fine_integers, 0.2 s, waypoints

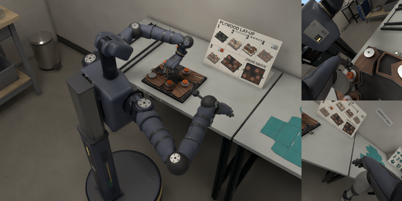R 381 -420 155, 0 0 -100, 100 0 0, 96, tips 15 -12 123, 21 106 124, 4 106 125, -13 107 122, -28 104 102. L 475 46 97, 0 0 -100, 99 -14 0, 43, tips 16 -18 124, 24 -75 126, 6 -76 125, -10 -40 60, -22 -39 55. Base. Camera -477 -1034 1351, 41 56 -72, 78 -62 -4
38106,-41970,15480,-22206,-22207,-11,9600,1494,-1207,12305,2110,10568,12423,396,10634,12532,-1254,10671,12162,-2815,10437,10222,47488,4632,9681,23700,20551,11,4270,1641,-1775,12419,2382,-7525,12589,572,-7566,12508,-996,-4041,6018,-2157,-3929,5534,0,0,0

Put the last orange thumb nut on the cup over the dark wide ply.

38136,-41891,15497,-22215,-22216,2,9600,1492,-1200,12307,2113,10562,12425,393,10631,12533,-1256,10666,12164,-2816,10434,10224,50769,7129,9681,19646,24452,15,4319,1694,-1711,12425,2379,-7598,12585,528,-7593,12509,-999,-4088,6365,-2119,-3906,5808,-21,-2,6
